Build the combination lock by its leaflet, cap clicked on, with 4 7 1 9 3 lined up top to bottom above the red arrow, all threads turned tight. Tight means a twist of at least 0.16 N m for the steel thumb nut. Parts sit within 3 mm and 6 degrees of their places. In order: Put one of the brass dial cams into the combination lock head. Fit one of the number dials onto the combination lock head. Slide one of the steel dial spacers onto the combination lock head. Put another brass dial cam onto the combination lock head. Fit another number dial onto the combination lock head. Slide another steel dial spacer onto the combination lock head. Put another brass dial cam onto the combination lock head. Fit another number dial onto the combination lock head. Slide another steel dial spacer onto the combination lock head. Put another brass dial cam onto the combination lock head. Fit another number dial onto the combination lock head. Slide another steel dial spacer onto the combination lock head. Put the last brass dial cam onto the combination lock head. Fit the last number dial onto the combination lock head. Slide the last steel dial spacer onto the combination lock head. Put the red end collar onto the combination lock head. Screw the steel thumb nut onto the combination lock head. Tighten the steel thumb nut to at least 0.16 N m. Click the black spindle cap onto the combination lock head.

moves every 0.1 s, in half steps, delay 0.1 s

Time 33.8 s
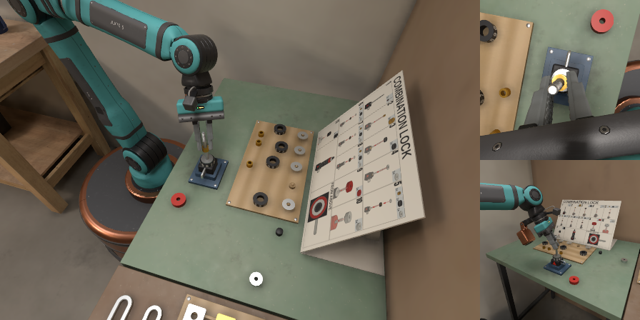C551 R477640371505590458401499487017

R497530501
hold
hold
hold
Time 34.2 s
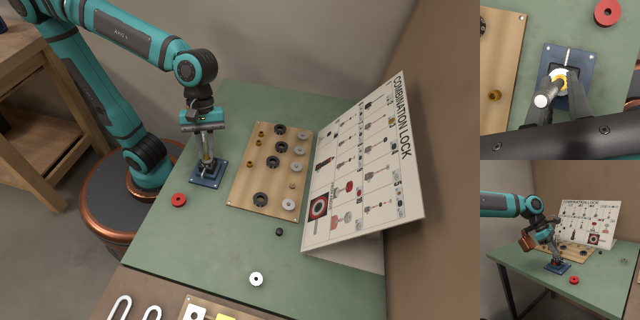C551 R477647371505591458401500487017

hold
R497498501500500500512
hold
hold
hold
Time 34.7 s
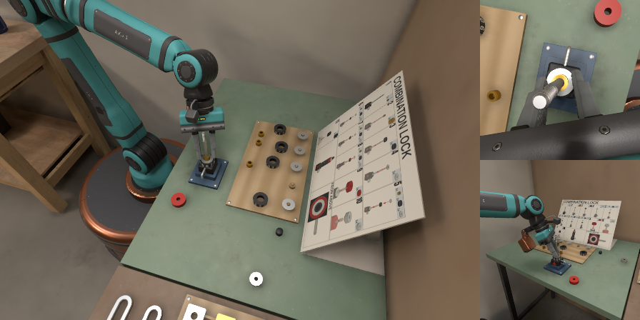C551 R477647371505591458401500487029

R500496500501500498521
R500486500
R498468499
R498438499500500500500
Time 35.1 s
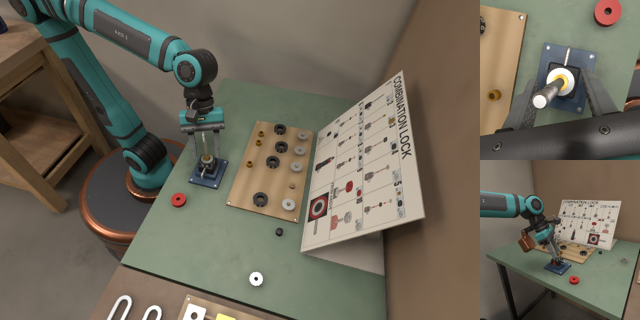C551 R477647372505591458401500487050

R498410499
R498390499
R502386501
R511402509
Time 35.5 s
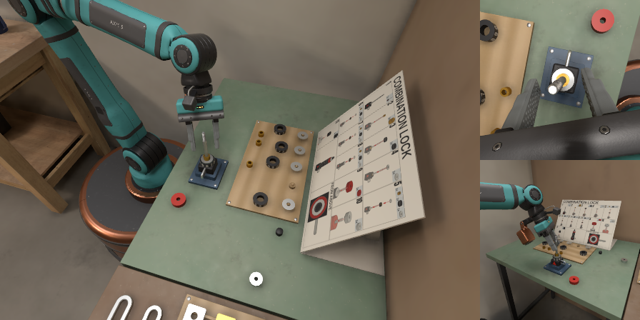C551 R477635371505591458401500487050

R527426520500498500500
R557454541
R584476562
R605494577500498500500
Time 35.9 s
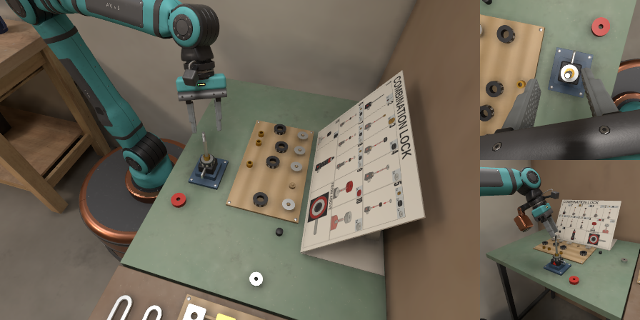C551 R480622374506591458401500487050

R615510584
R617524585
R615534587500498500500
R615544587
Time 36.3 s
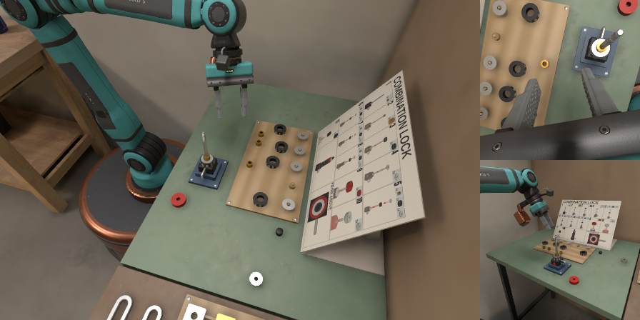C551 R497622386505591458401500486050

R612552584501496498500
R609564582
R602574578
R596588572
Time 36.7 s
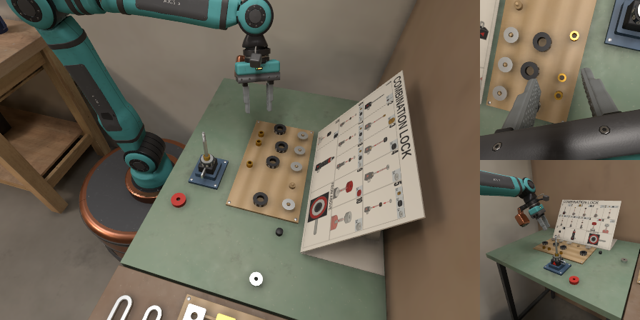C551 R515630399506590458401499485050

R586600565
R569608552501498498500
R549610539
R528592523
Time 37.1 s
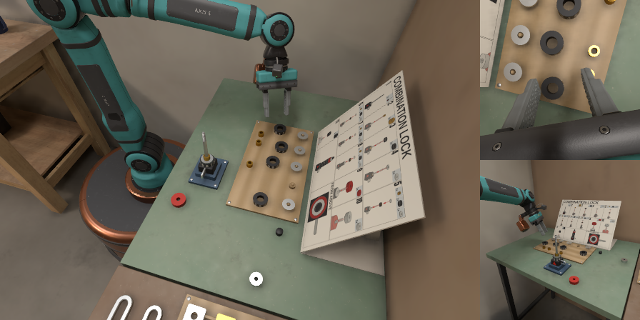C551 R529644410506590458401500484050

R513570513
R506540506
hold
R499504502502498501500
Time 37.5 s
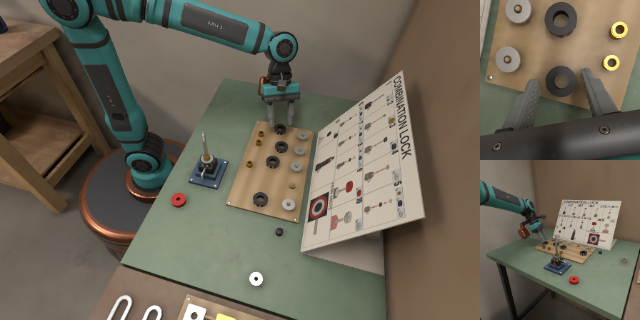C551 R533657413507590458401500484050

hold
R498498499
R498498499500500500500
R498500499
